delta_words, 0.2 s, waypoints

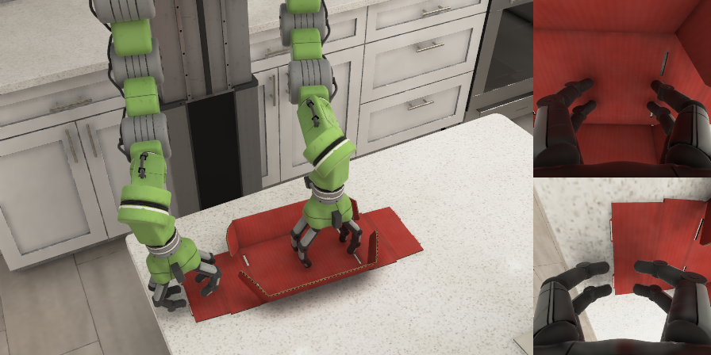R -170 903 736, 20 98 7, 91 -21 37, 30, tips 18 -23 130, 18 23 131, -18 23 131, -18 -23 131. L 93 905 848, 0 100 -1, 94 0 35, 80, tips 18 48 147, 18 -48 146, -18 -48 146, -18 48 147. Base. Camera 923, -2 64 77, 100 3 0

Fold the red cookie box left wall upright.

R right 3 down 14 near 1 tipaway 0 open 1t500500500i500500500m500500500r500500500 L left 1 down 14 away 3 tipaway 1 open 6i500494501m500500500r500501501 B500500500
